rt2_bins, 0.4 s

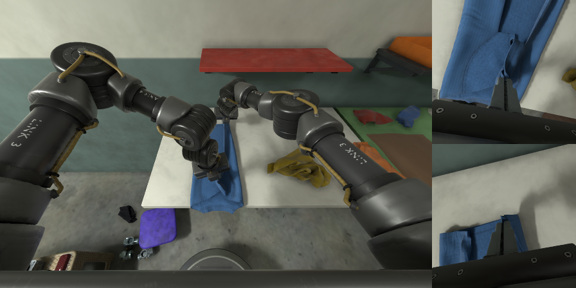R 773 -46 856, 54 3 -84, 4 -100 -1, 2. L 421 -5 882, 20 -21 -96, 18 -95 24, 3. Base. Head 0 49. Camera 128 0 1392, 66 0 -75, 0 -100 0

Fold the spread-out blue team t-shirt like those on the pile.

0 128 138 117 128 128 128 253 127 148 110 127 136 135 253 128 128 128 128 128
